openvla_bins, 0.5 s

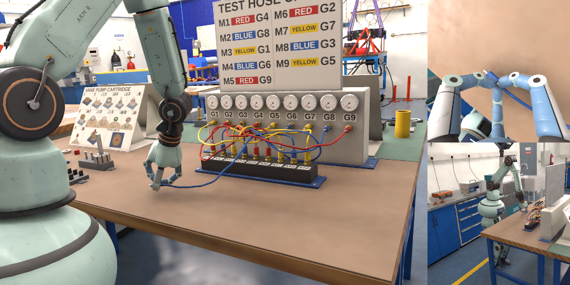R -157 124 987, -25 85 47, 78 46 -43, 8, tips 0 -15 129, 9 3 132, -10 3 132. Base. Camera 1179, -9 -96 -25

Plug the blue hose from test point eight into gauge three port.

126 110 123 128 128 128 0 128 130 128 126 127 127 130 127 127 128 128 128
